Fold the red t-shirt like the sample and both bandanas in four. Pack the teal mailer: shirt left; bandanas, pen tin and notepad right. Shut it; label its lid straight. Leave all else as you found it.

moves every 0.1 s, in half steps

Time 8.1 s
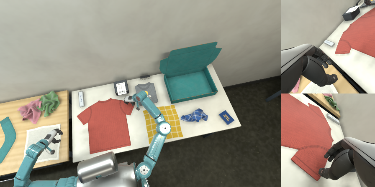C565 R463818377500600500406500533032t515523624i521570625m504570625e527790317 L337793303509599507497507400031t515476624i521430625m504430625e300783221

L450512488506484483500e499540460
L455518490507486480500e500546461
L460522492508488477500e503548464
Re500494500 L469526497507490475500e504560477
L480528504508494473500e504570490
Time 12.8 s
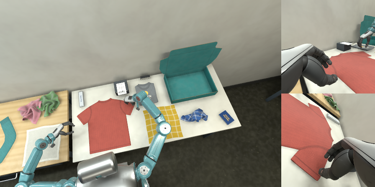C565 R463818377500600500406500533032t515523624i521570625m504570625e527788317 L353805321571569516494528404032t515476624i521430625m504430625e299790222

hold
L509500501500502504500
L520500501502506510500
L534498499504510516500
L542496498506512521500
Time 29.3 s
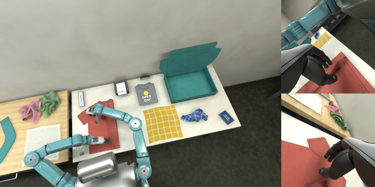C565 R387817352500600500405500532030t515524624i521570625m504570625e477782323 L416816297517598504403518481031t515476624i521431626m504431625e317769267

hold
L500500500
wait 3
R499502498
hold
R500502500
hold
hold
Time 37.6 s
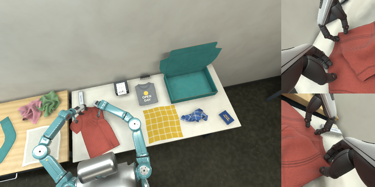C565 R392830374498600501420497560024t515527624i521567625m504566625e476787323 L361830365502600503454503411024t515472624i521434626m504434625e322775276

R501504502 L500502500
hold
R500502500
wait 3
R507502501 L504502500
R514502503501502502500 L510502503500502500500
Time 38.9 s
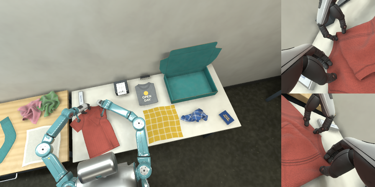C565 R401830376497600502422496563023t516529625i521567625m504566625e484788325 L368830367502600503448503415024t515473624i521434626m504434625e326777280

R531504513500504500500t499497500 L526502516500508500500
R530504516500504500500 L524502516500508500500
R528504517500504500500t499497500 L524502516502508499500
R528504515500504500500t499497500 L523502519502508499500
R526504516 L523502519500508500500
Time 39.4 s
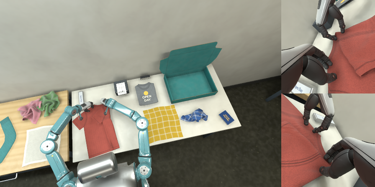C565 R408830379497600502424496565024t516527624i521567625m504566625e489788325 L374830372502600503442504419024t515473624i521434626m504434625e331779285

R525502518500502500500 L523502519500508500500
R523502521 L519502520
R522504521t499498501 L519502525500504500500
R521504524500498500500i500499500 L518502527
R519504527t500504499i500497499m500499499 L516502528500502500500
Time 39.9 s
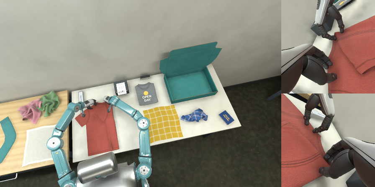C565 R414830385497600502424496565025t516526625i521566625m504566625e491789325 L379830378502600502438503421024t515473624i521434626m504434625e339782290

R515504526t500508498i500494498m500497499 L514502529502502499500
R512504523502498499500t500506499i500496499m500498500 L512502523t499500500
R507502517 L509502518500502500500
R504502509t499500500
Rt499499500 L501502504
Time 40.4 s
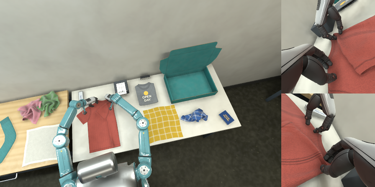C565 R416830389497600502424496564015t516533623i521562624m504564625e490790325 L382830382502600502437503422024t515473624i521434626m504434625e347784294

Rt499498500i500501500 L499502503
R501502502t499497501i500501501
hold
Rt499497501i500501501
R501500502 L500500500
R500486500500498500500 L499484498t501500500
R501468497500496500500 L497468497
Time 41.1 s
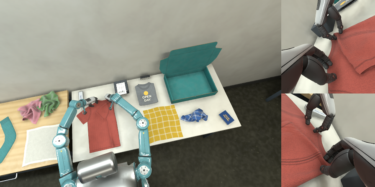C565 R416829389497600502423496564018t516530624i521564625m504564625e490790325 L382829382502600502437503422024t515473624i521434626m504434625e347784294

R500456489500490500500 L492458490
R498456479500486500500t499498500i500503500m500502500 L486460486503502501500
R489462463500482500500 L477470479
R482470445500480500500t500498500 L467478472500504500500
R475478426498478501500 L459484467497506499500
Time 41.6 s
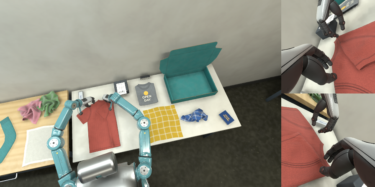C565 R415819381497600502415496553023t515528624i521566625m504566625e492786325 L377820378502600504436504423024t515473624i521434626m504434625e340779290

R469480413498478501500e523488499 L453488465e455488469
R466486406500478500500e519486499 L453490465500504500500
R466488404500480500500 L453492465500506500500
R467494408497478499500 L460496471
R470496415497478499500 L467498477500504500500
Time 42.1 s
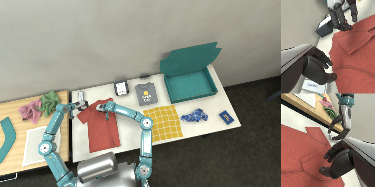C565 R406815357497600502407496535024t515527624i521566625m504566625e496784325 L365818369502600503433504426024t516473624i521434626m504434625e328778282

R471498417498480501500 L473500481
R472500419498480501500 L478502483
R472502419500478500500e491496499 L481502484498502501500
R472502419500478500500e485492500 L481500486
R472502419498480501500e480494499 L481500486500502500500
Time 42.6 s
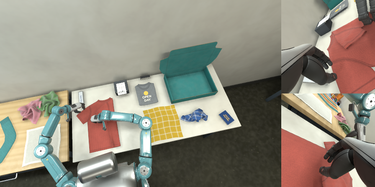C565 R398815335496600501401496517024t515527624i521566625m504566625e494783325 L359818364502600503431503428024t516473624i521434626m504434625e323778278

R470502421498480501500 L482502488
R472500421500480500500 L482502488500502500500
R474502420499480498500 L484502487
R474502420500480500500 L487502488
R474502420498480501500 L486502486499502498500
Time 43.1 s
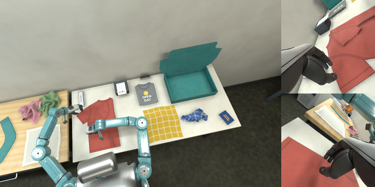C565 R391816313497600501400497498024t515527624i521566625m504566625e487782324 L354818361502600503430504429024t516473624i521434626m504434625e320779275

R479506422498480501500e468494496 L486504486
R482510423500484500500 L483508485500502500500
R483518425500486500500 L485514484
R484528429498488501500 L486518486500502500500
R488530444498492501500 L489518489
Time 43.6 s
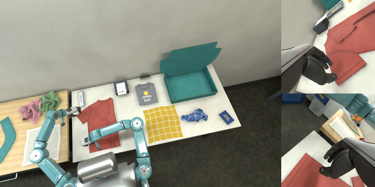C565 R386820293496600500401496484024t515527624i521567625m504566625e478782323 L350821357503600503429504430024t516473624i521434626m504434625e316781271

R492522460500494500500 L492514490
R497512477
R499504492
hold
hold
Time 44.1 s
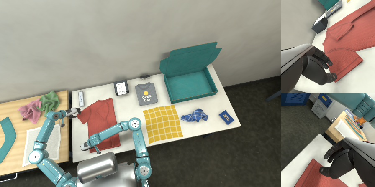C565 R385823288496600499402496481024t515527624i521566625m504566625e476783323 L349823355503600503429504430024t516473624i521434626m504434625e315782270

R500510500 L500510500
R500518500 L500518500
R500522500 L500524500
R498522501 L500522500e499500498
R498522501 L500522500
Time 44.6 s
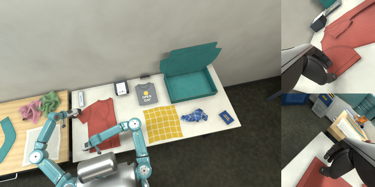C565 R385827288496600499402496481024t515527624i521566625m504566625e476786323 L349828356503600503429504430024t516473624i521434626m504434625e315783270

R499520498 L500518500500502500500
R500512500 L500514500
R500504500 L500504500
hold
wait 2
R500504500 L500502500
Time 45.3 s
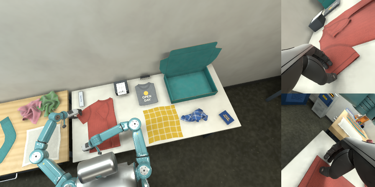C565 R385830287496600499402496481024t515527624i521566625m504566625e476788323 L349830355503600503428504431024t516473624i521434626m504434625e315784270

R500506500 L500504500
R500506500 L500506500
R500506500 L500506500
R500508500 L500506500
R498510501 Lt499500500
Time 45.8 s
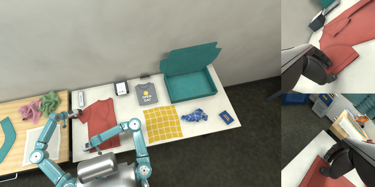C565 R385831287496600500402496481024t515527624i521566625m504566625e476788323 L349831355503600503428504431024t515473624i521434626m504434625e315784270

L500508500
R501508502
Rt500501501
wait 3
Rt500504500i500497500m500498500 Lt500498500i500503500m500502500
R501508502t500506500i500495500m500496501 L501508502t500495500i500506500m500505500
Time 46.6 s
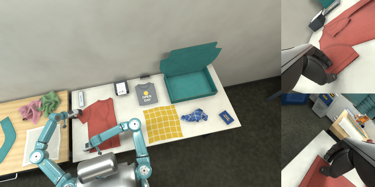C565 R385830287497600500402497481023t515528625i521566625m504566625e476788323 L349831355503600503428504431024t515473624i521434626m504434625e315784270

R503506503i500495500 L501508504
R505506502t500506500i500495500m500495500 L502508506i500506500m500505500
R505506502t500506500i500495500m500494500 L504508505t500496500i500506500m500505500
Rt500506500i500495500m500494500 Lt500496500i500506500m500505500
R503508503t500506500i500494500m500495500 L503508503t500496500i500506500m500505500
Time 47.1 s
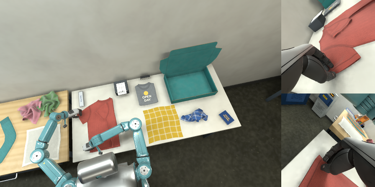C565 R386830288496600500402496481007t515536625i521558626m505558626e477788324 L350831356503600503428504431010t515467624i521442626m504442625e315784271

R505508502t500506500i500494500m500494500 L503508503t500495500i500507499m500505500
R505508502t500506500i500494500m500494500 L502508506t500495500i500507499m500505500
R505508502t500508499i500493499m500494499 L501508504t500495500i500507499m500505500
R505508502i500493498m500494499 L501508504t500494500m500505500
Rt500505499i500496499m500498499 Lt500493500m500505500
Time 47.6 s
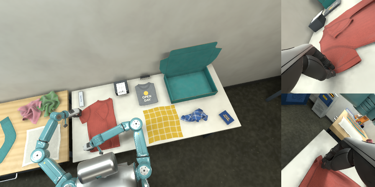C565 R387830288496600500402496481000t515541626i522553626m504553626e478788324 L351830357503600503428504431000t515464625i522449626m504448626e316784272

Rt501515494i499489496m500494497 L501510502t500495499i499502499m500501500
Rt503526488i497482492m500490494 Lt501483494i498510496m500504497
Rt504533483i497479489m501487493 L500510500t503472488i497518492m501508495
L500508500t504464483i497523489m501511494
Rt505529485i496483491 Li497523488
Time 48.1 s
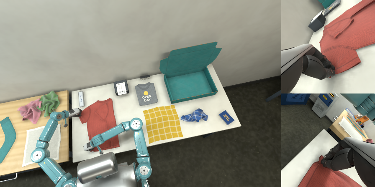C565 R387831288496600500402496481000t513547623i522548625m507551626e478789324 L351831357503600503428504431000t515460625i522455624m504450625e316784272

Rm498489494 Lt504467484i497517491
Rt506527486
Ri497482491
hold
hold
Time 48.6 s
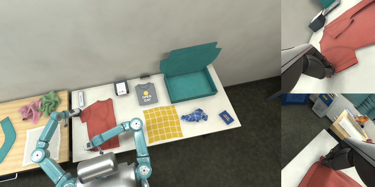C565 R387831288496600500402496481000t512549622i521547624m503551625e478789324 L351831357503600503428504431000t513459624i521456623m502450625e316784272

Li497516491m503512494
hold
R503500501 L501498502498500501500
R503496501499500503500 L503488503i497516491
R505492502498500505500 L510474504498502501500
R507488501498500505500 L516460502
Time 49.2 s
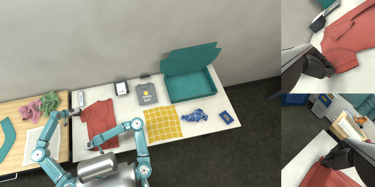C565 R388830288494600499402494481000t512549622i521546624m503551625e480789324 L353827358502600502427503431000t512458624i521456623m502449626e317783273

R509484501499500507500t506526487m502488494 L519454503501502502500
R509484501499500507500 L519456505501504502500
R510486503499500507500 L526458507498504501500
R512486504499500507500i497482491 L531460507
R514486503499500507500 L533462508498502501500
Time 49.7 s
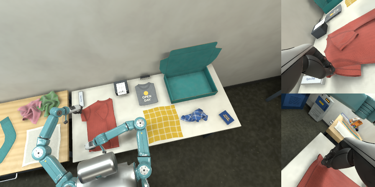C565 R391825289487599498403487481000t512550623i521546624m501550626e485789325 L359815359501600502426502433000t512457624i521456623m502448627e321778276

R514486503499498507500 L533464508499504503500
R515488505499498507500t507526487 L538466508e526472516
R517490504498500505500t503493502i500505501m503500500 L540470508498502501500
R519490503498500505500i501505502m502501500 L541472510498502501500
R519490503499500507500t502493501 L543476511500504500500
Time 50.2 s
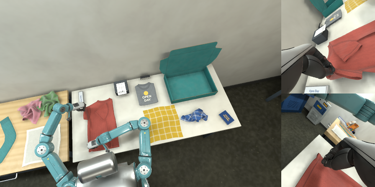C565 R395822289481598496404481481000t512548623i522549625m503552626e492791325 L370807361500600500424500435000t512457624i521456623m501448627e328772281

R519492503499500507500t502496500i501501501 L545478510
R519492503499500507500t501497500 L545482510501502502500
R519494505499500507500t501498500i501501500 L548484511499502503500
R519496505499500507500t501497501i501502501m500499500 L549488510498504501500
R519498505498500505500t500498500 L549494510
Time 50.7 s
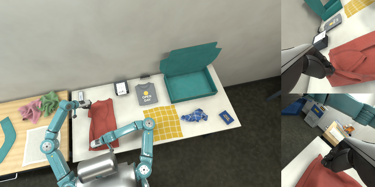C565 R400820291475597495405474481000t512546622i523547625m503552626e500793325 L382803364499600500422499437000t512457624i521456623m501448627e337770286

R519498503498500505500i501503501 L548500511500502500500
R521500504499500507500t500497500i501503501 L550502512501502502500e537492517
R521500504499500507500t500498500 L552504511499504503500e541494516
R521502504499500507500t500499500 L549506510e540498518
R519504503499500507500i501502501 L546510512500504500500e537504517
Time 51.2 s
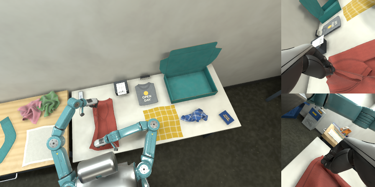C565 R405820292469595493407468482000t512546622i523548625m503551626e508796324 L395804367498600499421498439000t512456624i521456623m501448627e347769291

R519504503499500507500 L546514512500504500500e537508517
R519506503499500507500m499500500 L547522509e535508516
R519508505499500507500 L544526508498502501500
R517510504499500507500 L540528508499504503500
R516512502498500505500 L538534508
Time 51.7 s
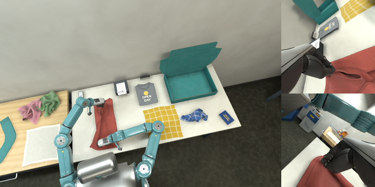C565 R409822293462592492409462482000t512546622i524549625m502551626e517801321 L407810369497600498419496442000t512456624i521456623m501448627e357771295

R514512503499500507500i501501500 L536538509500502500500
R514514503499500507500 L531538507500504500500
R512514504499500507500 L528540506498504501500
R510514503499500507500 L522542506
R507516501499500507500m501500499 L519542503501504502500
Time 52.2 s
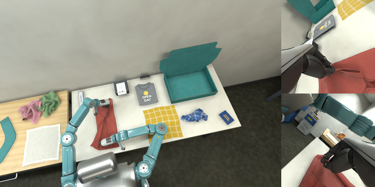C565 R412826293457590491412456483000t513546622i525550625m502551626e523805318 L414821371496600497417495444000t512456624i521456623m501448627e364777298

R505512502498500505500t499499500i499500500 L512534504
R504510500500500504500 L509528501498502501500
Ri499499500m500499500 L504516500
L502506499500500500500
L500500500
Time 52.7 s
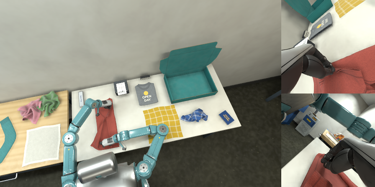C565 R413827293454588491413453483000t513546621i524550626m503551626e526808316 L416826371495600497416494445000t512456624i521456623m501448627e365781299

hold
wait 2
R496494500500502496500t499497501i500501500m500502500
R491486499501506491500t499488502i500510502m499509501
R485478500502512484500t499479502i501517502m500517501
R478474500503514480500t500479501i500516500m500514500e449454529
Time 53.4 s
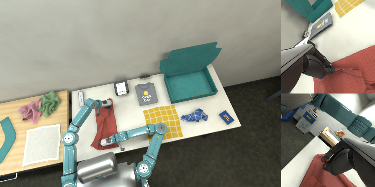C565 R411825293460591493410459487007t512536623i524558627m502559627e521805319 L416826371495600497417494445000t512456624i521456623m501448627e365781298

R473478502501518480500t501486500i500513499m501512499
R470484501501522480500i499508499m501506499
R468486502501524482500t502498501i498504500
R465488503500524483500
R463492504500524483500m501500500
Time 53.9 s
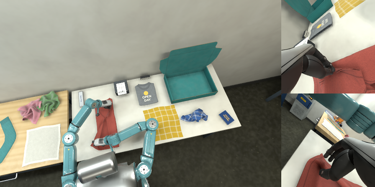C565 R404821294476597500403476505033t513522624i522570626m503571626e504794325 L416825371495600497417494445000t512456624i521456623m501448627e365781299

R463494504500524483500t501501500i499500499
R463498504500524483500
R465504505498524484500
R465510505497524486500t501501500
R467516505497522488500
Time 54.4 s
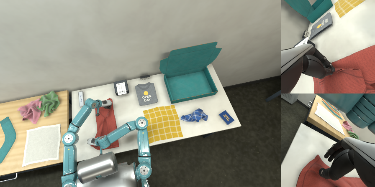C565 R395821296492600501404491527032t514523624i521570625m504571626e486786325 L416826371495600497417494445000t512456624i521456623m501448627e365781299

R474516504498518490500
R482512503500514494500
R492508501
R498504501500502500500
hold
